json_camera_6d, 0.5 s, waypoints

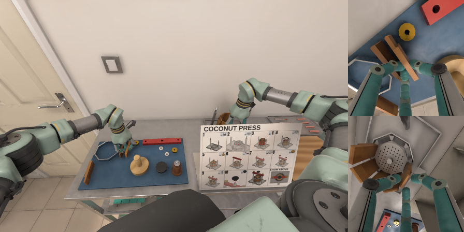R 325 51 713, 0 70 71, -6 71 -70, 24, tips 0 -20 147, 17 10 147, -17 10 147. L -255 173 687, 0 75 66, 100 1 -1, 7, tips 0 16 146, 7 -6 144, -6 -6 144. Base. Head -24 41. Camera 634, 0 -75 -67
{"right": {"position": [0.325, 0.051, 0.713], "rotation": [0.998, 0.038, -0.043, -0.057, 0.711, -0.701], "gripper": 0.024, "thumb": [0.000, -0.020, 0.147], "index": [0.017, 0.010, 0.147], "middle": [-0.017, 0.010, 0.147]}, "left": {"position": [-0.255, 0.173, 0.687], "rotation": [0.010, -0.664, 0.747, 1.000, 0.006, -0.008], "gripper": 0.007, "thumb": [0.000, 0.016, 0.146], "index": [0.007, -0.006, 0.144], "middle": [-0.006, -0.006, 0.144]}, "base": [0.000, 0.000, 0.000], "head": [-0.420, 0.722]}

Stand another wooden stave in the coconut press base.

{"right": {"position": [0.229, 0.002, 0.657], "rotation": [0.971, 0.120, 0.207, 0.082, 0.645, -0.760], "gripper": 0.024, "thumb": [0.000, -0.020, 0.147], "index": [0.017, 0.010, 0.147], "middle": [-0.017, 0.011, 0.147]}, "left": {"position": [-0.190, 0.098, 0.642], "rotation": [0.388, -0.747, 0.540, 0.887, 0.143, -0.440], "gripper": 0.000, "thumb": [0.000, 0.006, 0.142], "index": [0.001, 0.000, 0.140], "middle": [0.000, 0.000, 0.140]}, "base": [0.000, 0.000, 0.000], "head": [-0.420, 0.722]}
